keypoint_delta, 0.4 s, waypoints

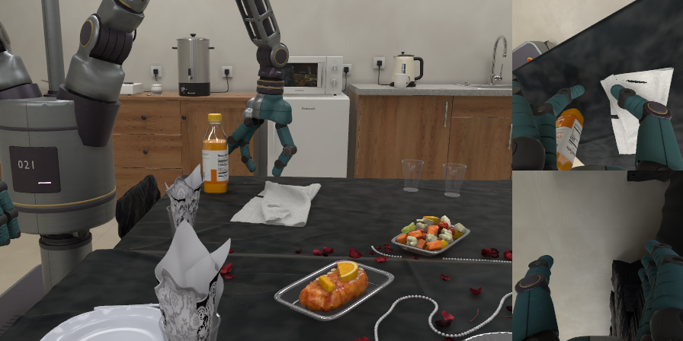R -585 315 886, 0 100 0, 100 0 -8, 202, tips 0 -119 232, 37 116 235, 0 116 235, -37 116 235. L 27 341 1573, -7 100 4, 87 8 -48, 60, tips 0 45 232, 37 -164 207, 0 -43 234, -37 -160 211. Camera 364, 0 22 98, 100 0 0

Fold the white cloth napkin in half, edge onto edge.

R501500500500501500500500500 L548501478519497500503505488t500501500i500500500m500500500r500494494
